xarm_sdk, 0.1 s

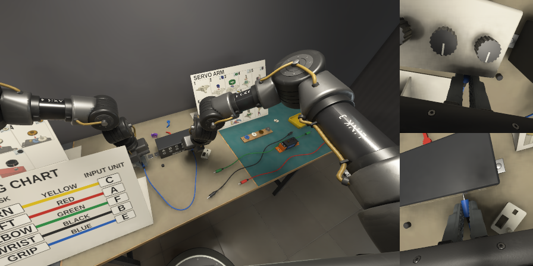R 574 -2 44, 33 23 -91, 34 -93 -12, 11. L 503 205 43, -3 -14 -99, 34 -93 12, 10. Base. Camera 129 -6 630, 67 -5 -74, -7 -100 0
right.set_servo_cartesian([574.3, -1.5, 44.1, -172.7, -23.1, 16.9])
right.set_gripper_position(82)
left.set_servo_cartesian([502.6, 205.2, 42.7, 172.8, 4.2, 19.3])
left.set_gripper_position(81)
base.move(0.0, 0.0, 0.0)

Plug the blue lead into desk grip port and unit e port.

right.set_servo_cartesian([577.4, -0.7, 44.9, -172.7, -23.6, 16.8])
right.set_gripper_position(0)
left.set_servo_cartesian([504.8, 206.2, 43.6, 172.9, 3.9, 19.5])
left.set_gripper_position(4)
base.move(0.2, 0.0, 0.0)
